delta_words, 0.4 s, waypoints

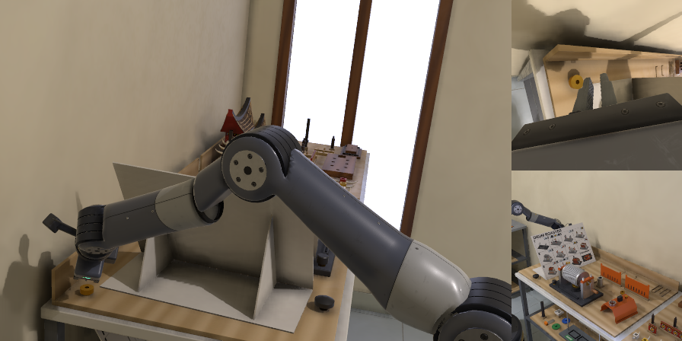R -285 549 1099, -25 64 72, 2 -74 67, 15. Base. Camera 634, 3 28 96, 100 -9 0

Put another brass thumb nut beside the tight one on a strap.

R right 8 down 4 near 2 tipnear 25 cw 10 tipleft 13 open 23 B500500500
